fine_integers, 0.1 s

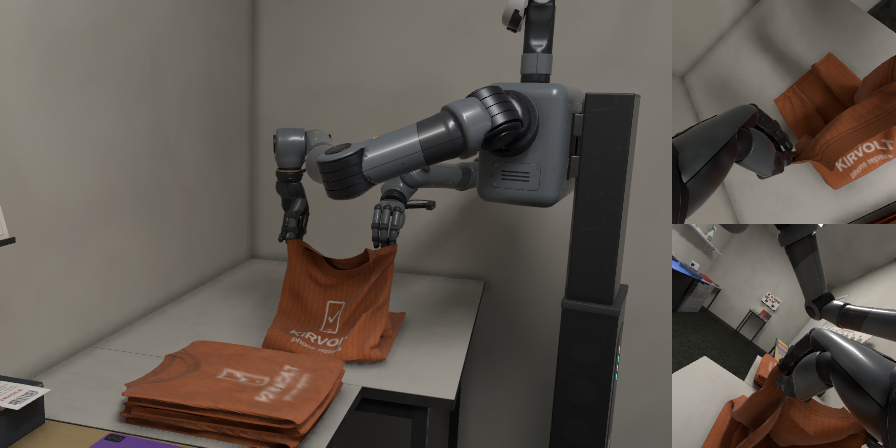R 326 104 229, -12 54 -84, -18 82 55, 0, tips 17 43 121, 24 56 125, 6 55 124, -13 50 121. L 549 164 230, -12 52 -84, -19 82 54, 0, tips 17 -43 121, 24 -58 124, 6 -56 123, -13 -53 121. Base. Camera -245 1481 550, 45 -87 -18, -89 -46 3
32606,10354,22946,3243,-29288,-8770,0,1684,4266,12138,2429,5593,12455,560,5485,12375,-1287,5045,12113,54906,16381,22957,3285,-29398,-8531,0,1718,-4300,12099,2449,-5791,12411,560,-5619,12333,-1308,-5275,12105,0,0,0

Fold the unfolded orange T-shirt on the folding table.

32623,9052,22940,3255,-29269,-8899,0,1920,5591,11606,2333,4440,11979,560,5117,12199,-1312,5128,12115,55644,15160,22941,3283,-29400,-8544,0,1914,-5525,11598,2349,-4783,12001,560,-5314,12208,-1316,-5268,12106,0,0,0
